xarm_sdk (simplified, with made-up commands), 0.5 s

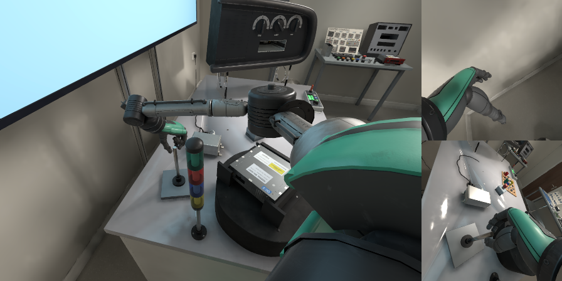R 534 -303 963, -5 0 -100, 9 -100 0, 19, tips 15 30 125, 24 63 125, 6 64 125, -10 40 63, -22 39 58. L 450 280 946, -1 0 -100, -82 -57 1, 96, tips 15 12 123, 21 -106 124, 4 -106 125, -13 -107 122, -28 -104 102. Base. Head -42 38. Camera 82 -57 1412, 56 -53 -64, -67 -74 3
right.set_servo_cartesian([533.8, -303.2, 963.5, -179.8, 2.7, 5.0])
right.set_gripper_position(166)
right.move_thumb(14.8, 29.6, 124.5)
right.move_index(24.1, 63.1, 125.1)
right.move_middle(6.2, 63.5, 124.9)
right.move_ring(-10.2, 40.1, 62.5)
right.move_little(-21.6, 39.4, 57.8)
left.set_servo_cartesian([449.7, 280.3, 946.4, 179.4, 0.5, -55.1])
left.set_gripper_position(850)
left.move_thumb(15.1, 12.0, 123.1)
left.move_index(21.1, -105.7, 124.2)
left.move_middle(4.0, -106.2, 125.3)
left.move_ring(-12.5, -106.9, 121.5)
left.move_little(-28.1, -104.4, 102.2)
base.move(0.0, 0.0, 0.0)
head.move(-41.9, 37.9)

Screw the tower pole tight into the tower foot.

right.set_servo_cartesian([529.6, -304.6, 962.0, -179.5, 1.3, 70.2])
right.set_gripper_position(165)
right.move_thumb(14.8, 30.6, 124.5)
right.move_index(24.0, 63.6, 125.8)
right.move_middle(6.2, 63.7, 125.0)
right.move_ring(-10.2, 40.1, 65.8)
right.move_little(-21.5, 39.3, 59.2)
left.set_servo_cartesian([449.2, 279.9, 946.9, 179.5, 0.5, -55.1])
base.move(0.1, 0.1, 0.0)
